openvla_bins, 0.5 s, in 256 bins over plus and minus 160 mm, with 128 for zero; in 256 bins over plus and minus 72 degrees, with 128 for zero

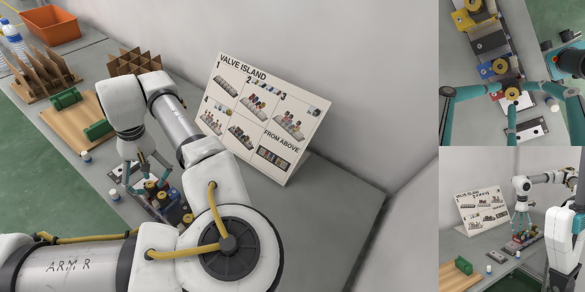R -193 104 683, -2 66 75, -100 -5 2, 40, tips 0 -27 199, 23 14 199, -23 13 199. Base. Camera 696, 2 -66 -75

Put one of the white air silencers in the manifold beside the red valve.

129 126 126 128 128 128 63 128 128 128 128 128 128 127 128 128 128 128 128
